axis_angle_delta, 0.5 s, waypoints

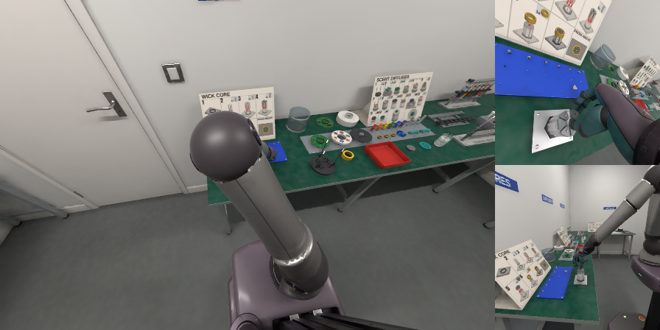R 508 -10 883, -1 -4 -100, 86 -51 2, 15, tips 15 31 124, 23 61 125, 7 61 125, -10 41 61, -22 40 55. Base. Head -9 52. Camera 16 143 1517, 61 -9 -78, -15 -99 0

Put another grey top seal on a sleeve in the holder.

position: -0.1 0.1 -0.3; rotation: -0.21 -0.45 -0.87 0.8; gripper: 0.1; thumb: 0.0 0.4 -0.1; index: 0.0 -0.3 -0.1; middle: -0.1 -0.3 -0.1; ring: 0.0 0.0 0.0; little: 0.0 0.0 0.0
